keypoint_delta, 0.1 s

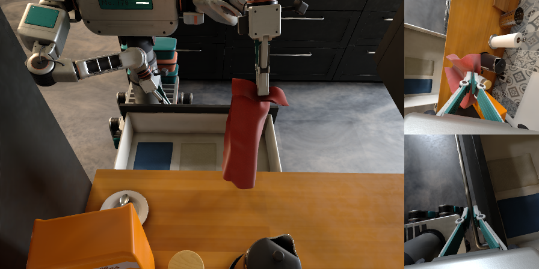R -157 964 967, 42 90 -11, -2 -11 -99, 11. L 144 468 528, 10 90 -43, -1 -43 -90, 3. Camera 1791, 0 77 63, 100 0 0

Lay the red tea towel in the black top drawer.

R501500513500499491501501513 L500499501500499496500503504
